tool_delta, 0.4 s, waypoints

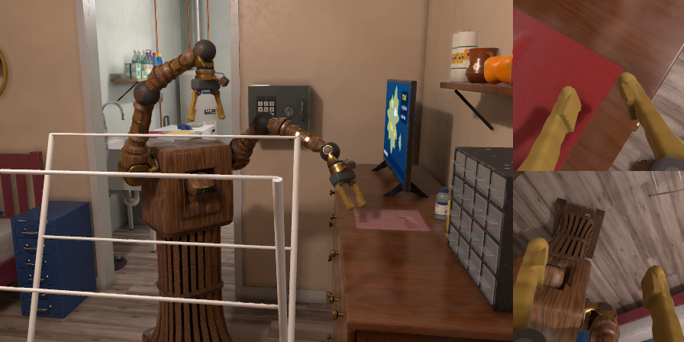R -165 132 1519, 0 100 0, -80 0 -59, 100. L 338 434 1521, 37 78 -50, -81 0 -59, 43. Camera 1427, 0 20 98, 100 1 0

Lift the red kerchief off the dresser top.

R500500500 L500500571500499500500
